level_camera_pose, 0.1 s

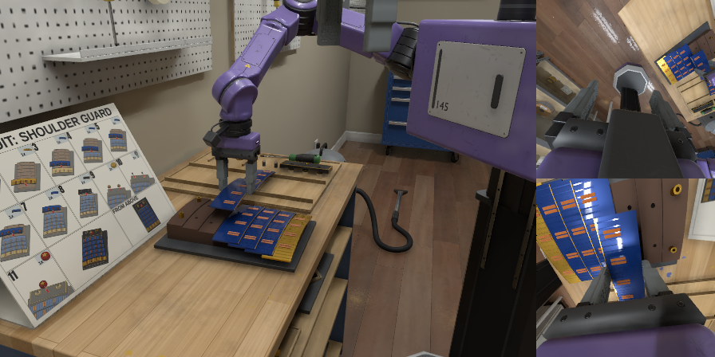R -67 364 894, 0 100 1, -95 0 31, 56. L 95 28 522, 0 100 0, -36 0 93, 94. Base. Camera 462, 0 36 93, 100 -1 0
R483591473500600501405500531056 L524507380500600500464500593094 B500500500

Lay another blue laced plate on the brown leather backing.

R479594466500600500405500530044 L524507381
